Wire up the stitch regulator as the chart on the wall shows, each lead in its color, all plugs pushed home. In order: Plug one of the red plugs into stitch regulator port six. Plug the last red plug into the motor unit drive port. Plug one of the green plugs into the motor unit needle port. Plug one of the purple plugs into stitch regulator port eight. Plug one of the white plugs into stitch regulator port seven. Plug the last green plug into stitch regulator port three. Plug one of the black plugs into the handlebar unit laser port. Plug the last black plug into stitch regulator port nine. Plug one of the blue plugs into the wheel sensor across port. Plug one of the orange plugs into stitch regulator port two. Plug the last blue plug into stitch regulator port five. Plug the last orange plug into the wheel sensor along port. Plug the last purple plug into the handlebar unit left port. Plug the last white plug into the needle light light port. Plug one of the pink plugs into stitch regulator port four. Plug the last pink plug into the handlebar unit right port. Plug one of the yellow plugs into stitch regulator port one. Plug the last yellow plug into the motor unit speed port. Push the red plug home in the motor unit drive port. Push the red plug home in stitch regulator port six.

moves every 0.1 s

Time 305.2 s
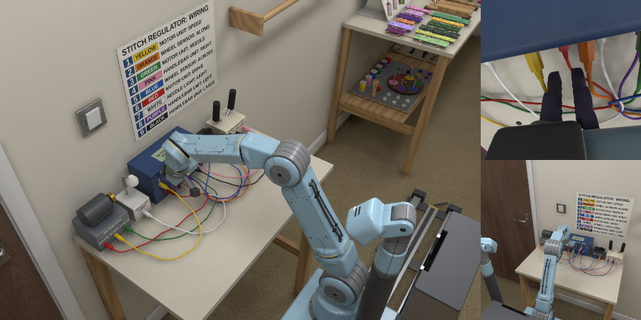C542 R447758498482597513560500580012e528692457

R499505501
R499506500
R499506500
R498506501
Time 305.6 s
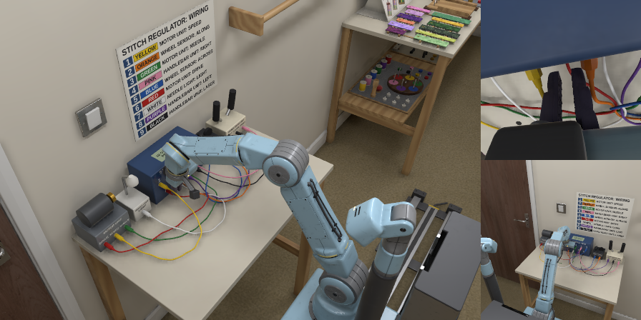C542 R446761499482597514560500580012e527692458

R498505501
R499506501
R500506500
R500506501
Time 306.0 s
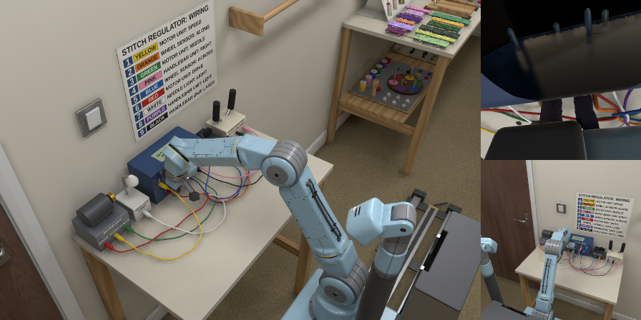C542 R446763499482597514560500580012e527693458

R500505500
R499505501
R498505501
R499505501
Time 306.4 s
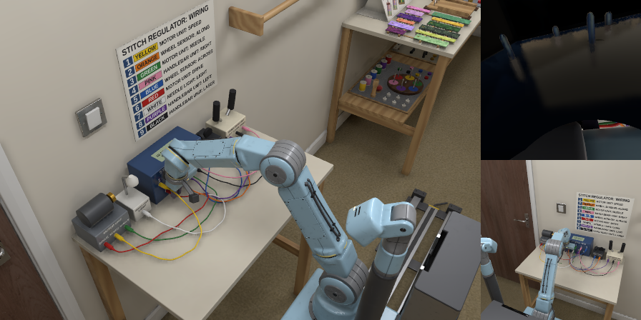C542 R445765499482597514560500580012e526694459

R499505500
R499504500
hold
hold
